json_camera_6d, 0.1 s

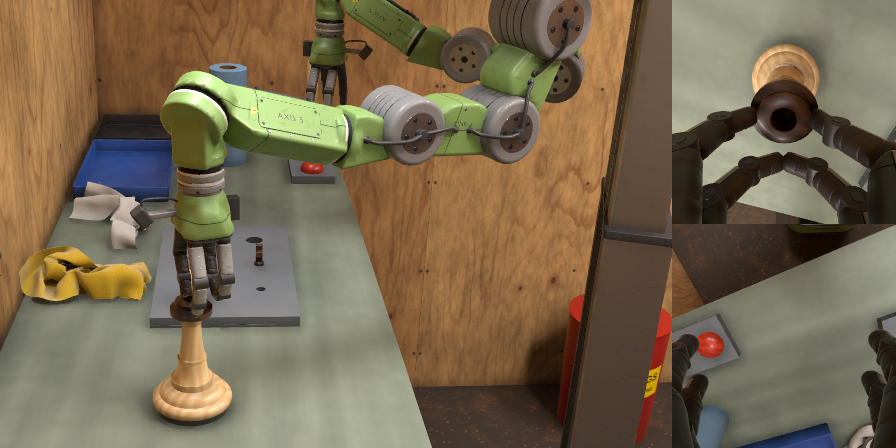R -20 -244 1959, -4 92 38, -24 36 -90, 126, tips 18 -74 147, 18 74 147, -18 74 147, -18 -74 147. L -174 94 1244, -3 93 37, -39 -35 85, 37, tips 18 25 147, 18 -28 147, -18 -6 140, -18 6 141. Base. Camera 735, 4 -92 -38
{"right": {"position": [-0.020, -0.244, 1.959], "rotation": [0.969, 0.131, -0.208, -0.242, 0.359, -0.901], "gripper": 0.126, "thumb": [0.018, -0.074, 0.147], "index": [0.018, 0.074, 0.147], "middle": [-0.018, 0.074, 0.147], "ring": [-0.018, -0.074, 0.147]}, "left": {"position": [-0.174, 0.094, 1.244], "rotation": [-0.919, 0.124, -0.375, -0.394, -0.350, 0.850], "gripper": 0.037, "thumb": [0.018, 0.025, 0.147], "index": [0.018, -0.028, 0.147], "middle": [-0.018, -0.006, 0.140], "ring": [-0.018, 0.006, 0.141]}, "base": [0.000, 0.000, 0.000]}

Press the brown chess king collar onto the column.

{"right": {"position": [-0.020, -0.244, 1.959], "rotation": [0.969, 0.132, -0.208, -0.242, 0.358, -0.902], "gripper": 0.126, "thumb": [0.018, -0.074, 0.147], "index": [0.018, 0.074, 0.147], "middle": [-0.018, 0.074, 0.147], "ring": [-0.018, -0.074, 0.147]}, "left": {"position": [-0.174, 0.094, 1.245], "rotation": [-0.919, 0.122, -0.374, -0.393, -0.352, 0.850], "gripper": 0.038, "thumb": [0.018, 0.026, 0.147], "index": [0.018, -0.029, 0.147], "middle": [-0.018, -0.007, 0.140], "ring": [-0.018, 0.007, 0.141]}, "base": [0.000, 0.000, 0.000]}
